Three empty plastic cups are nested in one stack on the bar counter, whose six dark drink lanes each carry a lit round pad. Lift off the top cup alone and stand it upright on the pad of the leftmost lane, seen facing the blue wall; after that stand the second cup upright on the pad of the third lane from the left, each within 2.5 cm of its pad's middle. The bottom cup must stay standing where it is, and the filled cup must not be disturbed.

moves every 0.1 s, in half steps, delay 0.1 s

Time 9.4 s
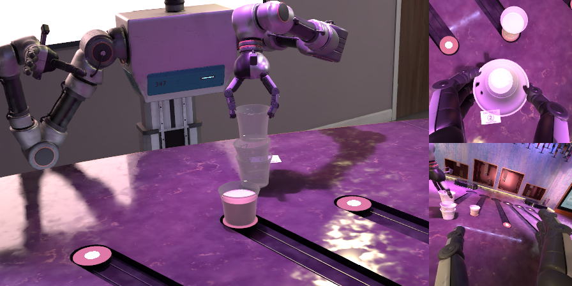C520 R389596685553507416421467448126t500425645i523574647m500574647r477574647e355675744 L520620647498592460400501507080t500551645i523458647m500454646r477459647e578595724

L566500458500494500500
L579514450500490502500
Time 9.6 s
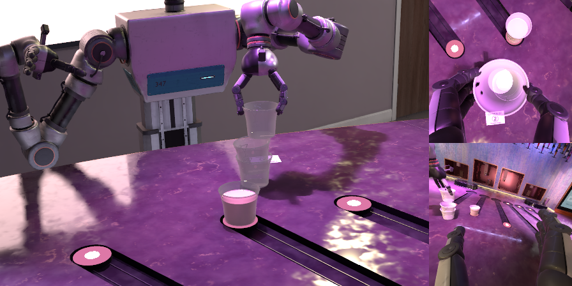C520 R390596685553507416421467448126t500425645i523574647m500574647r477574647e355675744 L527620643499592460400501506080t500551645i523458647m500454646r477459647e579594725

L584522445498488502500
L586526445498486500500
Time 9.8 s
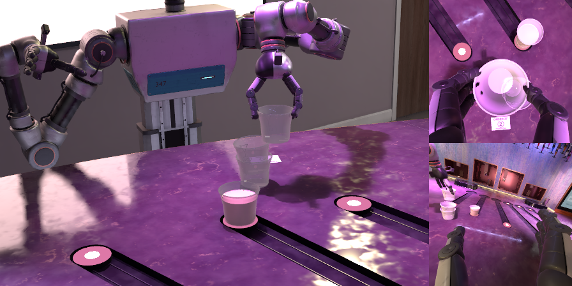C520 R390596685553507416421467448126t500425645i523574647m500574647r477574647e355675744 L536622636500592460400500501080t500551645i523458647m500454646r477459647e580595725

L586530445500484500500
L586534445500484500500
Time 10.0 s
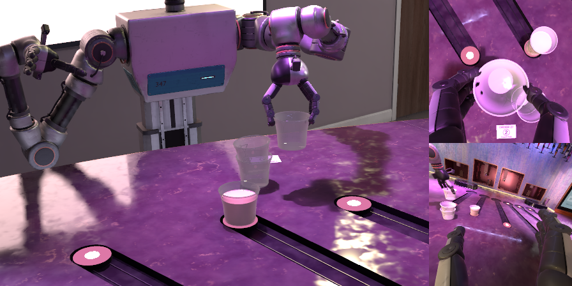C520 R390596685553507416421467448126t500425645i523574647m500574647r477574647e355675744 L546625630502592461400500496080t500551645i523458647m500454646r477459647e580596725

L584540447498484500500
L582544448498486500500
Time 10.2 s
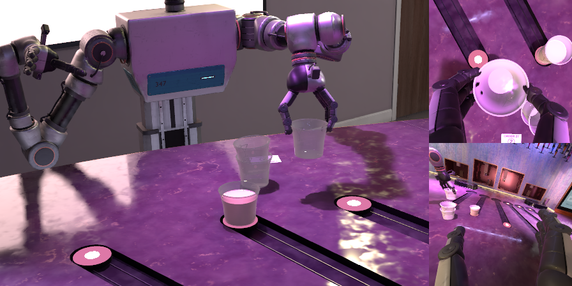C520 R390596685553507416421467448126t500425645i523574647m500574647r477574647e355675744 L553628626503592461400500491080t500551645i523458647m500454646r477459647e579596724

L580550448498486498500
L573556451498486498500
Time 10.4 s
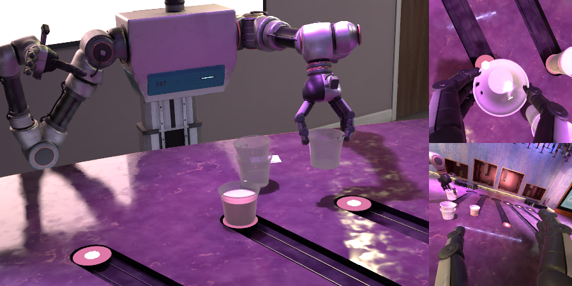C520 R390596685553507416421467448126t500425645i523574647m500574647r477574647e355675744 L562634620505592462401499486080t500551645i523458647m500454646r477459647e576597723

L560564460498486500500
L547568468498488500500
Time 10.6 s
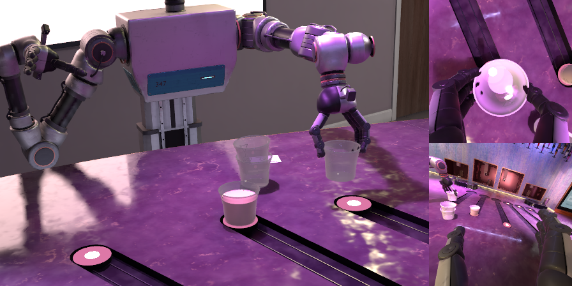C520 R390596685553507416421467448126t500425645i523574647m500574647r477574647e355675744 L570640615506592462402499481080t500551645i523458647m500454646r477459647e571597720

L531562480
L513550490
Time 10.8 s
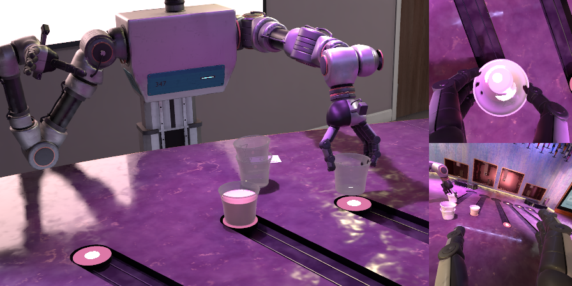C520 R390597685553507416421467448126t500425645i523574647m500574647r477574647e355675744 L574649612507592462403499478080t500551645i523458647m500454646r477459647e564599717

L505534495
L501522496
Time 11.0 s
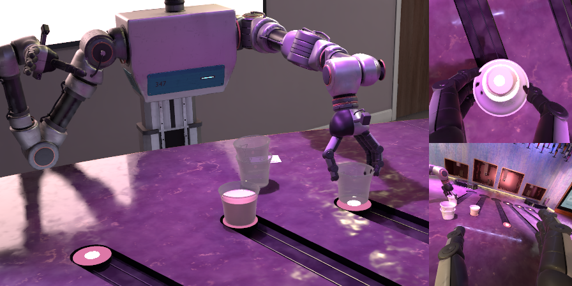C520 R390596685553507416421467448126t500425645i523574647m500574647r477574647e355675744 L575653611508592462403499478080t500551645i523458647m500454646r477459647e563600716

hold
L500504500
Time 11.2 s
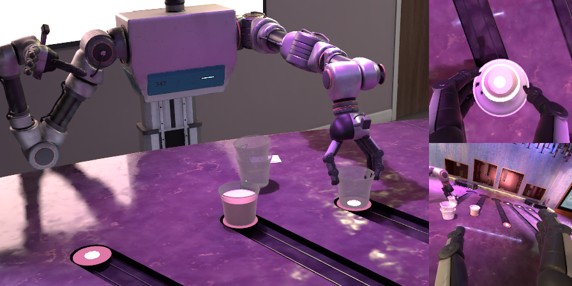C520 R390596685553507416421467448126t500425645i523574647m500574647r477574647e355675744 L575654611508592462403499478080t500551645i523458647m500454646r477459647e562601716

hold
hold
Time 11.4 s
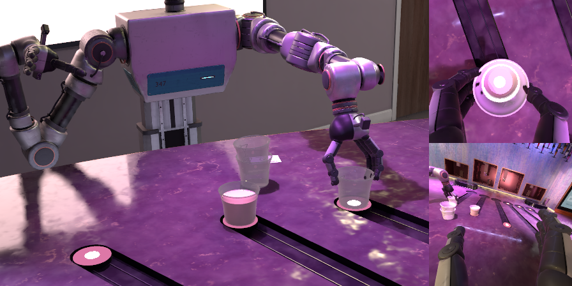C520 R390596685553507416421467448126t500425645i523574647m500574647r477574647e355675744 L575654611508592462403500478080t500551645i523458647m500454646r477459647e563601716

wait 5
R508502489502496500500t500505500i500495500m500495500r500495500 Lt500497500i500502500m500503500r500502500
R515504476506490503500t500510500 Lt500499500i500500501m500500501r500500501
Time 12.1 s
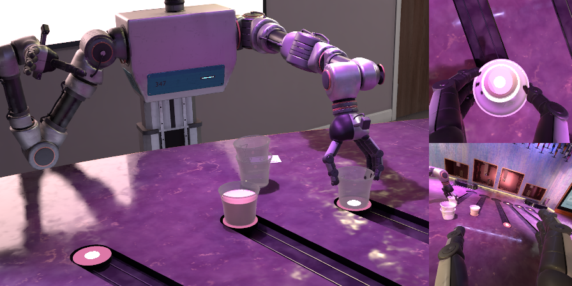C520 R390597685554507416422467447126t500425645i523573647m500574647r477574647e355675744 L575654611508592462403500478080t500551645i523458647m500454646r477459647e563601716

R528506459511484506500t500504500i500496500m500496500r500496500 Lt500501500i500499500m500499500r500499500
R543506447513480508500t500503500i500496500m500496500r500496500 Lt500502500i500498500m500498500r500498500
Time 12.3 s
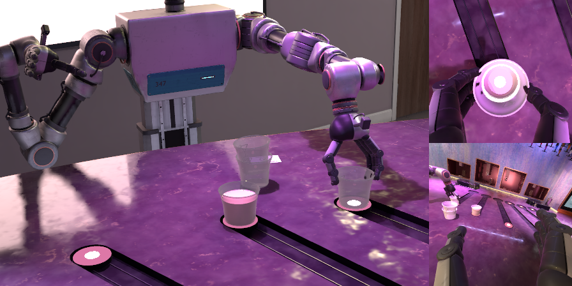C520 R392597681557510419425467443120t500431646i523569647m500569647r477569647e352672741 L575654611508592462403500477081t500551645i523457647m500453647r477458647e563601716

R558510441515476508500t500501500i500496500m500496500r500496500 Lt500502500i500498499m500498499r500498499
R569512441517476508500t500502500i500496500m500496500r500496500 Lt500503500i500497500m500497500r500497500
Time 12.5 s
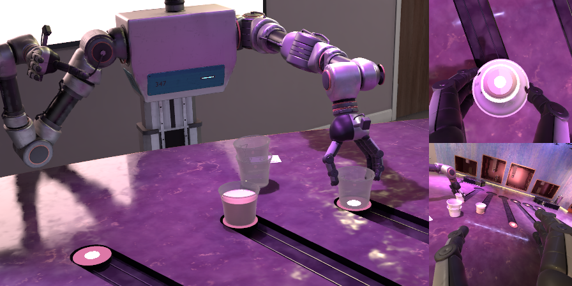C520 R396598677562515423429468437119t500431646i523568647m500568647r477568647e350670739 L575654611508592462403500477083t500552645i523456647m500452647r477458647e563601716

R578512446517476510500t500500499i500501500m500501500r500501500 Lt500508500i500490500m500492500r500488500
R585514455515476510500t500507502i500497501m500497501r500497501 L500498500t500501500i500496500m500499500r500494500
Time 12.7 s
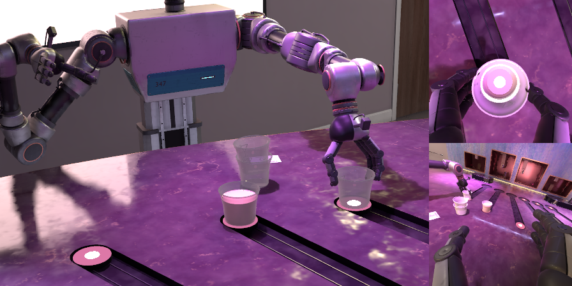C520 R406600669570524432439471427114t500433646i523564647m500564647r477564647e344661730 L575654611508592462403500477087t500554645i523454647m500450646r477456647e563601716

R590516464515478508500t500500499i500499499m500499499r500499499 L500486502t500504500i500493500m500495500r500491500
R591516470513480508500t500504501i500498500m500498500r500498500 L499472506498500500500t500507500i500490500m500492500r500490500
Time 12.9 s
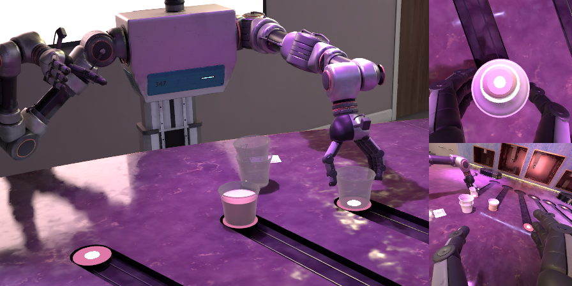C520 R415602664574530441447474420112t500435646i523564647m500564647r477564647e341655724 L575654611508592462403500477092t500557645i523449647m500447646r477449647e563601716

R594514476513482510500t500512502i500495501m500495501r500495501e493440434 L496452514496502499500t500506500m500492500
R593514480511484510500t500499499i500501500m500501500r500501500e505440430 L495440522492506501500t500504500
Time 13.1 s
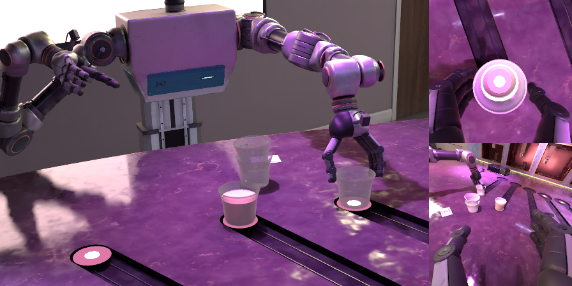C520 R425604661577536448453476415110t500436646i523563647m500563647r477563647e340648717 L575650612509592461403500478100t500560645i523443647m500442647r477443647e569600719

R589514486509486509500e513450435 L487452539488512502500
R582514491509488509500i500503499m500503499r500503499e525462435 L475472553481516504500
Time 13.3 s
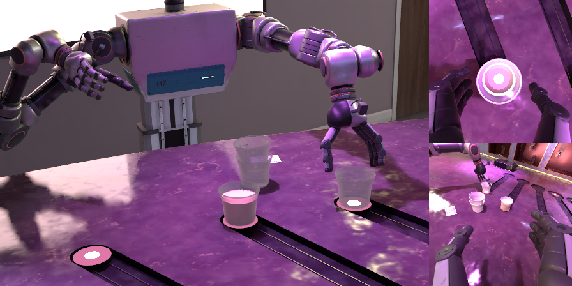C520 R435606659579541454459478411105t500439647i523562648m500562648r477562648e341642709 L574643615508590457402499480104t500562645i523440647m500440647r477440647e578601724

R582514491509490509500e544476429 L467486564477520505500e599550578
R590516492509488509500e565486424 L464494574475524505500
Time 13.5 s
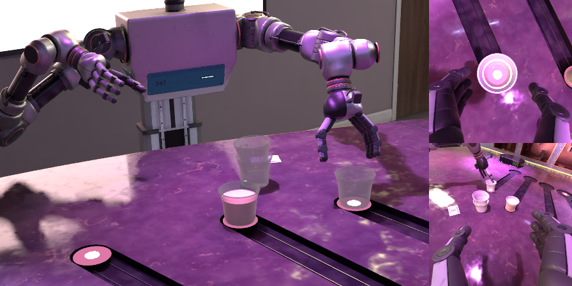C520 R444607658579546459464480409111t500435645i523564647m500564647r477564647e345639702 L570641621504586450401497487105t500562645i523440647m500440646r477440647e589606732

R596518493509488511500e581492424 L461502578475524505500
R598520495509488511500e592496430 L459510579475524507500
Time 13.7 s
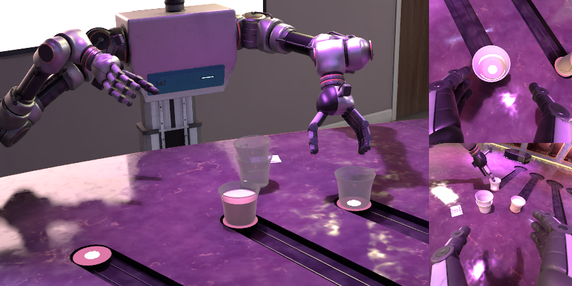C520 R454610656579550464469482407112t500435645i523564647m500564647r477564647e354638693 L566640629498581441400495496105t500562645i523440647m500440646r477440647e598611741

R597520497510488513500e596494434 L457512579473524506500
R595520497510490515500e599490441 L457512577473524506500
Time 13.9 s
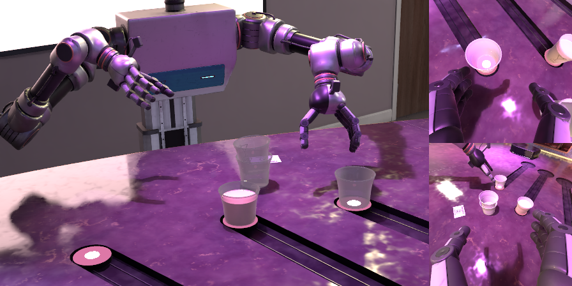C520 R465612656578555470474484405112t500434645i523564647m500564647r477564647e365638686 L562641638492575434400493505105t500562645i523440647m500440646r477440647e605616751

R596522495508490517500 L458514575473526506500
R596524495508490517500 L456516575473526504500
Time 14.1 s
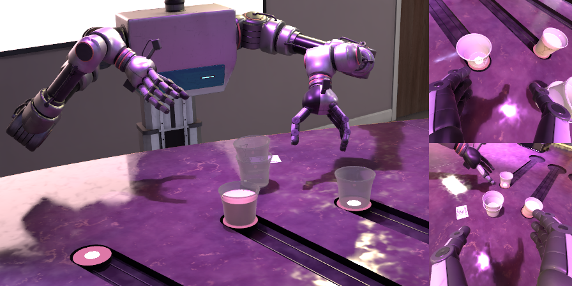C520 R475615655575561475479487403112t500434645i523564647m500564647r477564647e376636680 L557642646484567428401493515105t500562645i523440647m500440646r477440647e609620760

R594526492510490517500 L454518574473524504500
R594528490509490519500 L452518572473524504500
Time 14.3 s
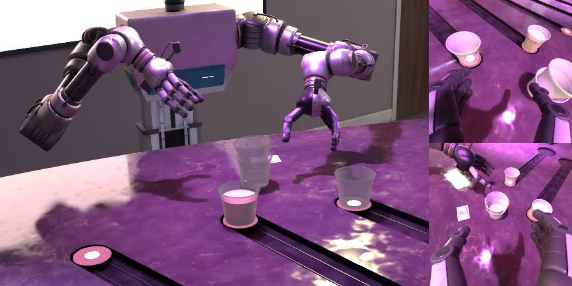C520 R483617655573566479483488402112t500434645i523564647m500564647r477564647e381635677 L553643652479562424403493522105t500562645i523440647m500440646r477440647e611622764

R592530488511488524500 L451520568473524506500
R591532484511488526500e608470480 L447522564471524506500
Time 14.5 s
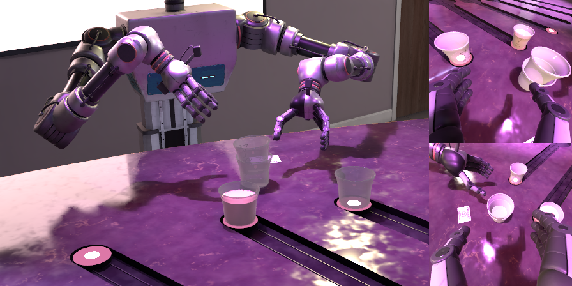C520 R494620654568571485487491401112t500434645i523564647m500564647r477564647e392632674 L548645660471554421405495531105t500562645i523440647m500440646r477440647e614625773

R587532481511488526500e605470488 L445526551473522504500
R577530482509490523500 L443528533479520503500
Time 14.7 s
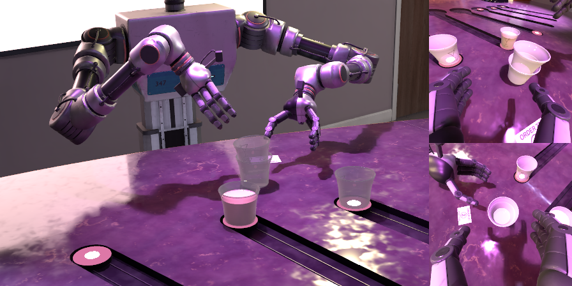C520 R506625652560580494495496400112t500434645i523564647m500564647r477564647e410627670 L541648669462542418409497541105t500562645i523440647m500440646r477440647e615629782

R557526481508492519500 L450524509486514502500
R537518483506494515500 L467518493
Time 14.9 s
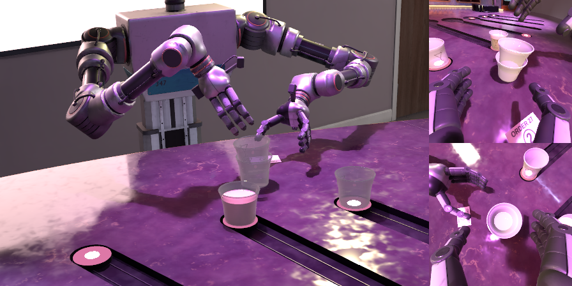C520 R514628650552585499499500400112t500434645i523564647m500564647r477564647e418623670 L535651672456536418412500547105t500562645i523440647m500440646r477440647e614632782

R520510489503496508500 L482510487
L493504493
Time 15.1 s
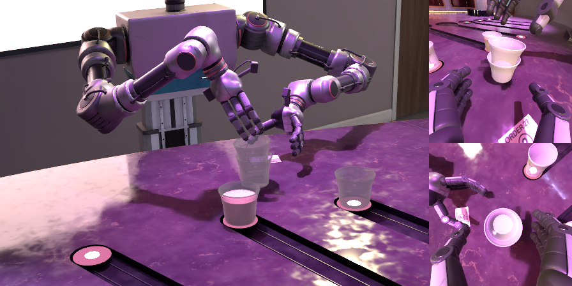C520 R517630648548588502501502400112t500434645i523564647m500564647r477564647e422621670 L532652670455534418413500548105t500562645i523440647m500440646r477440647e613634780

hold
hold
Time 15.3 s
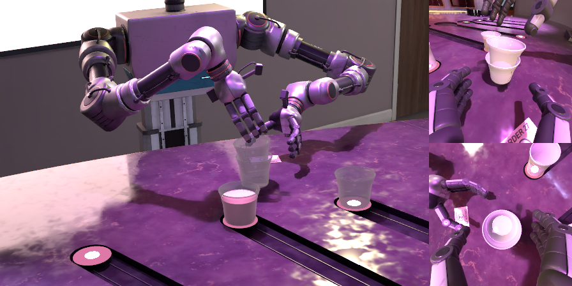C520 R518630648547588503502502400112t500434645i523564647m500564647r477564647e422621670 L531653670454534418413500549105t500562645i523440647m500440646r477440647e613634780

hold
R500508500 L495504489
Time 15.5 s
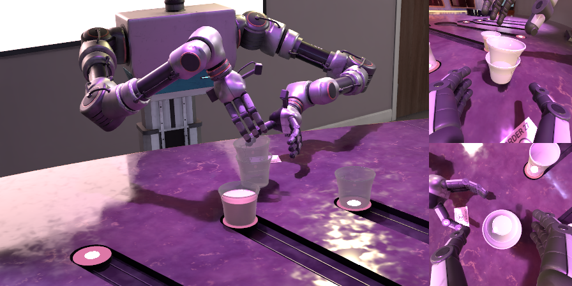C520 R518630648548588502501502400112t500434645i523564647m500564647r477564647e422621670 L531653670454534418413500549105t500562645i523440647m500440646r477440647e613634780

R498516500 L487510478
R496526499500500502500 L479516463500502500500
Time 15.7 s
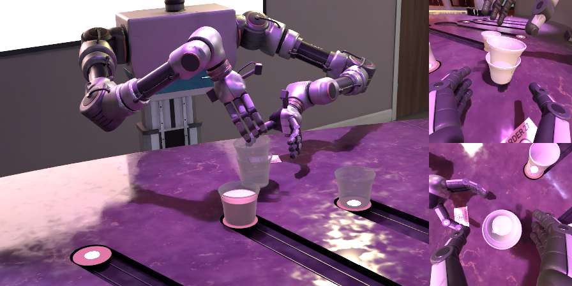C520 R518631648548588502501502400112t500434645i523564647m500564647r477564647e422622670 L531653668454534418413500549105t500562645i523440647m500440646r477440647e611636778

R498532500 L472520452
R500536500 L469520445
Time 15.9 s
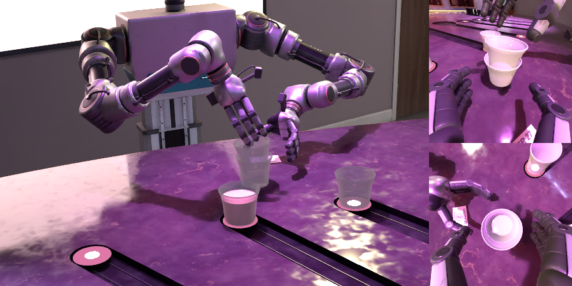C520 R517634648547588502501502400112t500434645i523564647m500564647r477564647e421624670 L528655664454534418413500549105t500562645i523440647m500440646r477440647e609638773

R500536500498502500500t500504500i500498500m500498500r500498500 L471522446t500496500i500501500m500503500r500501500
R500530500t500510500i500492500m500492500r500492500 L476520454t500494500i500507500m500505500r500507500
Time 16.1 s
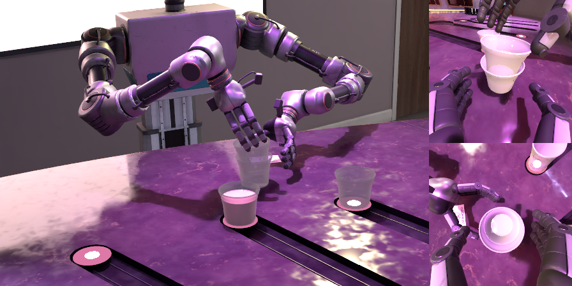C520 R517638648547588502501501400112t500434645i523564647m500564647r477564647e420626671 L524657658453534418413500550105t500562645i523440647m500440646r477440647e605640767

R500524502500500500500t500513500i500488500m500488500r500488500 L480514465i500510500m500505500r500510500
R500518502i500489500m500489500r500489500 L485510474i500503500m500506500r500504500
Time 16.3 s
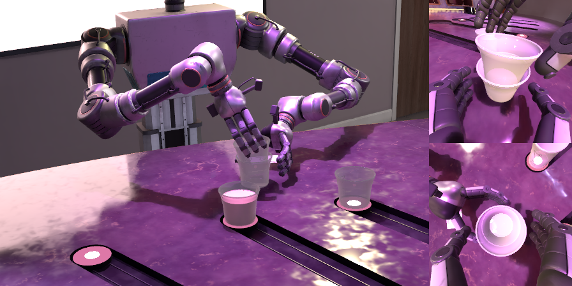C520 R517641648547588501500501400106t500438645i523561647m500561647r477561647e420627671 L522659654453534418413500550100t500560645i523441647m500442646r477442647e603641765

R500514500t500498500i500501500m500501500r500501500 L491508481i500504500m500506500r500504500
Rt500501501i500500501m500500501r500500501 L495504489
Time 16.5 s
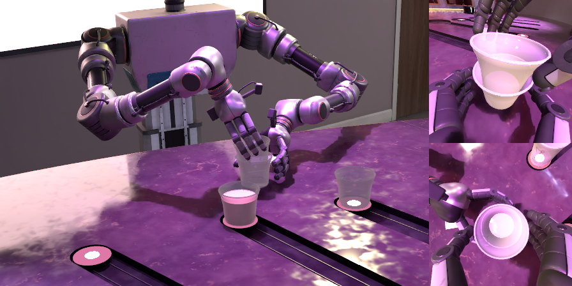C520 R517643648547588501501501400089t500446645i523553647m500553647r477553647e419628672 L520661650453534418413500550094t500557645i523447647m500446646r477447647e601642761

Rt500497500i500498500m500498500r500498500 Lt500497500
Rt500503500 Lt500496500
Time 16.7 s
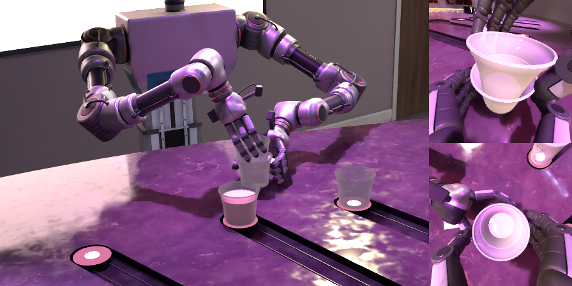C520 R517644648547588501501501400094t500443645i523555647m500555647r477555647e419628672 L520661649454534418413500549090t500557645i523448647m500449646r477449647e600642761

Rt500505499 Lt500496500i500504500m500503501r500503500
Ri500496500m500496500r500496500 Lt500496500m500506501r500504500
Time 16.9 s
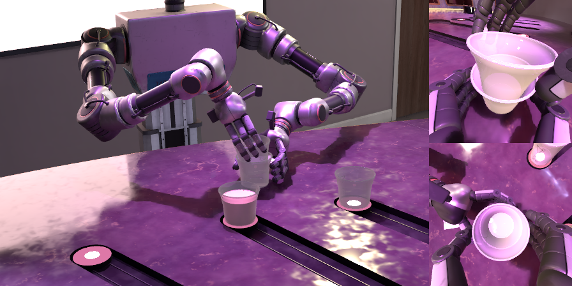C520 R517644648547588501501501400090t500444645i523552647m500552647r477552647e419628672 L520661650454534418413500549088t500555645i523449647m500449646r477449647e600642761

Ri500496500m500496500r500496500 Lt500496500i500504500m500505500
Rt500502500i500496500m500495500r500496500 Lt500496500i500504500m500504500r500504500
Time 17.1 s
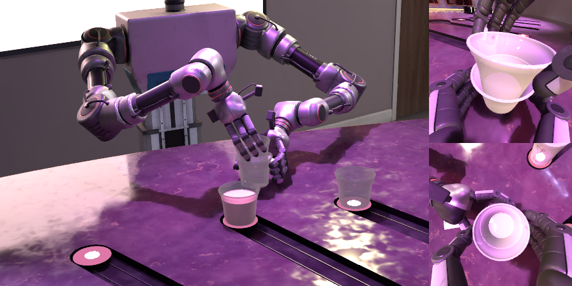C520 R517644648547588501501501400086t500447645i523551647m500551647r477551647e419628672 L520661650454534418413500549084t500553645i523451647m500451647r477451647e600642761

Rt500498500i500496500m500501500r500496500 Lt500496500i500504500m500504500r500504500
Ri500495500m500501500r500495500 Lt500496500i500504500m500505500r500504500
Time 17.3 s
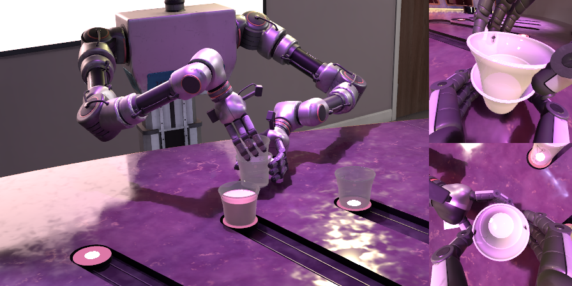C520 R517644648547588501501501400084t500447645i523548647m500549647r477548647e419628672 L520661650454534418413500549079t500551645i523454647m500455647r477453647e600642761

Ri500495500r500495500 Lt500499500i500504500r500504500
Ri500495500r500495500 Lt500501500i500500499m500505500r500504500
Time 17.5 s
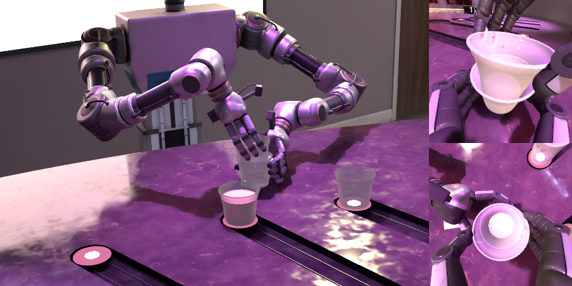C520 R517644648547588501501501400087t500446645i523545647m500550647r477545647e419628672 L520661650454534418413500549074t500550645i523455647m500458647r477456647e600642761

Ri500500499r500500499 Li500499500m500505500r500504500
Rt500507500i500499500m500499500r500499500 Lm500500499r500505500
Rt500511500i500499500m500497500r500498500 Lm500499500r500505500
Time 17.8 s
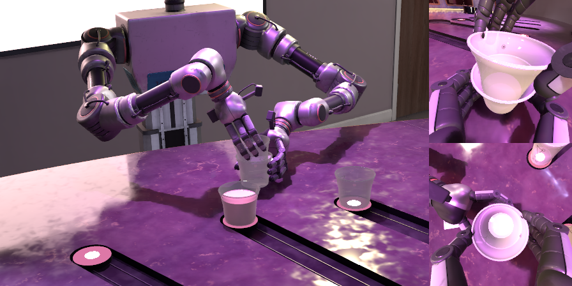C520 R517644648547588501501501400087t500445645i523543647m500550647r477544647e419628672 L520661650454534418413500549074t500551645i523455647m500459647r477459647e600642761

Ri500497500 L498500500r500505500
Ri500495500m500496500r500494500 Lt500497500m500501500r500500499
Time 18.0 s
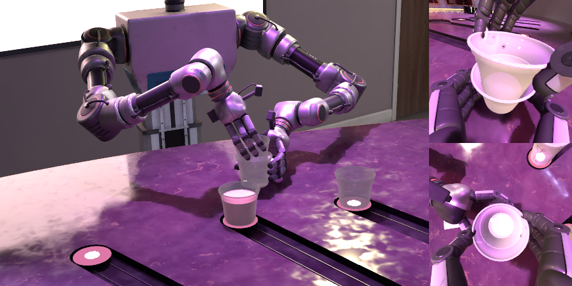C520 R517644648547588501501501400083t500449645i523545647m500550647r477545647e419628672 L520661650454534418413500549075t500551645i523454647m500459647r477461647e600642761

Ri500494500 Lt500493500i500502500m500503500r500502499
Rm500496500 Lt500490500i500503500m500504500r500503500
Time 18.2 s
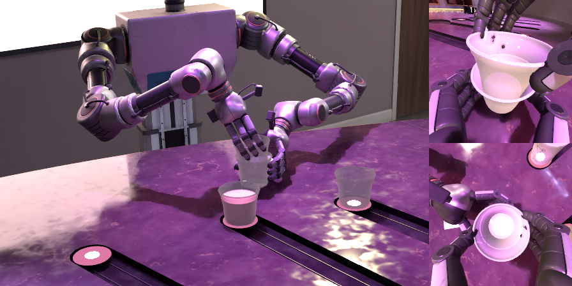C520 R517644648547588501501501400082t500450644i523545647m500549647r477545647e419628672 L520661650454534418413500549075t500551645i523454647m500459647r477462647e600642761

Lt500492500r500504500
R500492500 Lt500492500i500504500m500505500r500506500
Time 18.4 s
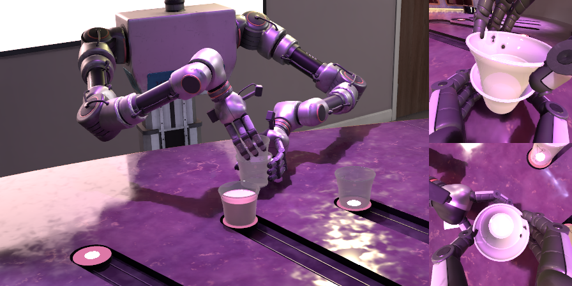C520 R517644648547588501501501400081t500450644i523544647m500549647r477544647e419628672 L520661650454534418413500549072t500549645i523455647m500459647r477461647e600642761

R500482500 Lt500493500
R500470500
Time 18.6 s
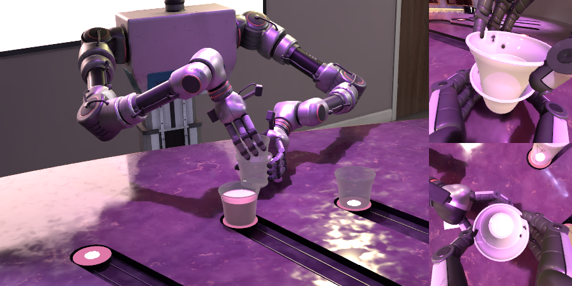C520 R517643648547588501501501400081t500450644i523543647m500548647r477544647e419627671 L520661650454534418413500549072t500548645i523455647m500459647r477462647e600642761

R500462500e511482495
R500454500e513480496
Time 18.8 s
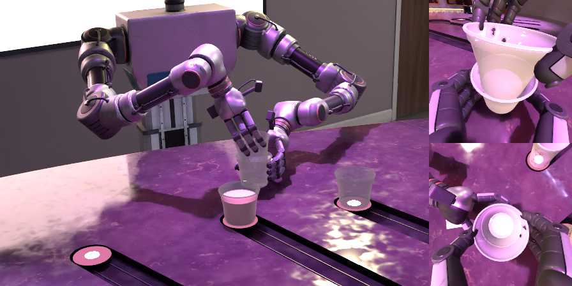C520 R517639648547588501501501400081t500450644i523543647m500548647r477544647e420625671 L520661650454534418413500549071t500548645i523456647m500460647r477462647e600642761

R500452500
R500464500
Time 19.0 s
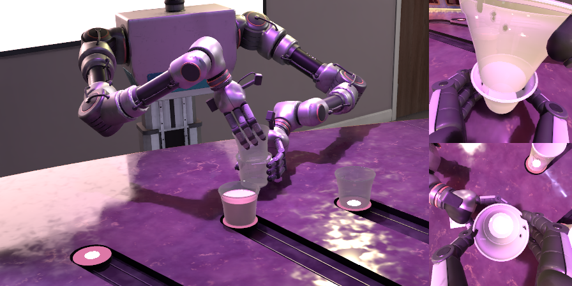C520 R517634648547588501501501400081t500450644i523543647m500548647r477544647e422623670 L520661650454534418413500549071t500548645i523456647m500460647r477462647e600642761

R500478500
R500488500
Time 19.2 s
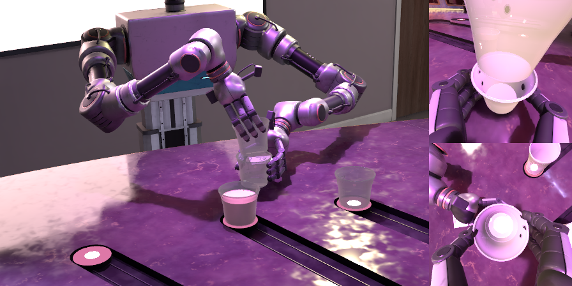C520 R517631648547588501501501400081t500450644i523543647m500548647r477544647e422621670 L520661650454534418413500549071t500548645i523456647m500460647r477462647e600642761

hold
hold
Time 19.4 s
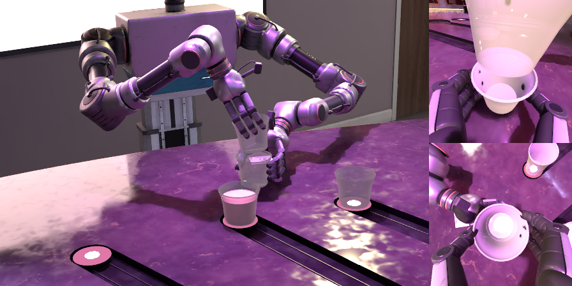C520 R517629648547588501501501400081t500450644i523543647m500548647r477544647e422620670 L520661650454534418413500549070t500548645i523456647m500460647r477462647e600642761

hold
R491502493500502500500 Lt500496500i500501500m500502500r500502500
R480502481500504500500 Lt500501500i500500501m500500501r500500501
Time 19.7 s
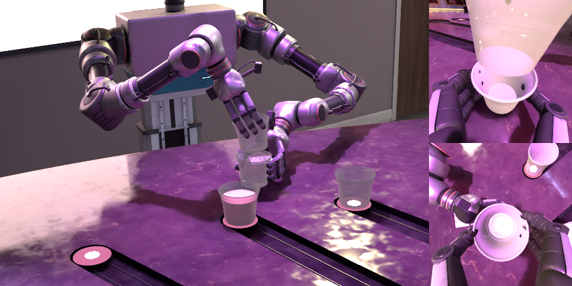C520 R517629648547588501501501400081t500450644i523543647m500548647r477544647e421621670 L520661650454534418413500549070t500548645i523456647m500460647r477462647e600642761

R464502465500510500500 Li500499500m500499500r500499500
R450502453502518502500 Lt500502500i500498500m500498500r500498500
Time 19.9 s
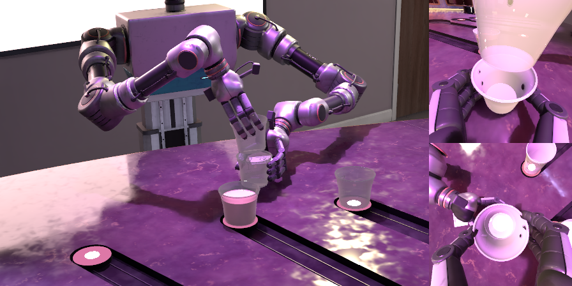C520 R514630645547588500498501400081t500450644i523543647m500548647r477544647e419620669 L520661650454534418413500549072t500549645i523456647m500459647r477461647e600642761

R439502443502528502500 Lt500502500i500497499m500498499r500498499
R434504437500534502500 Lt500503500i500497500m500497500r500497500
